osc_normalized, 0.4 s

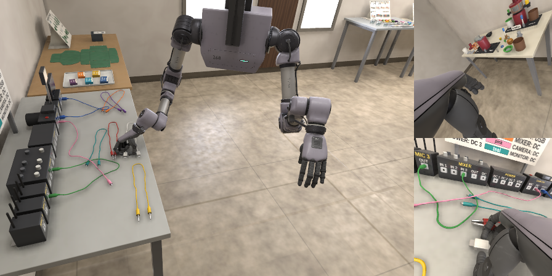R 298 -447 -2, 35 7 -94, 13 -99 -3, 12, tips 15 27 108, 23 65 109, 5 44 74, -11 40 66, -27 38 60. L 522 321 262, 0 0 -100, -100 0 0, 96, tips 15 12 123, 26 -106 124, 5 -106 125, -16 -106 122, -40 -102 103. Base. Camera 1317 98 897, -81 -12 -57, -19 98 6

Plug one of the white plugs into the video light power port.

[0.000, 0.000, 0.000, 0.000, 0.000, 0.000, 0.90, 0.002, 0.019, -0.002, -0.002, -0.038, 0.000, 0.000, 0.000, 0.000, 0.000, 0.000, 0.000, 0.000, 0.000, 0.000, 0.000, 0.000, 0.000, 0.000, 0.000, 0.000, -1.00, 0.000, 0.000, 0.000, 0.000, 0.000, 0.000, 0.000, 0.000, 0.000, 0.000, 0.000, 0.000, 0.000, 0.000, 0.000, 0.000, 0.000, 0.000]
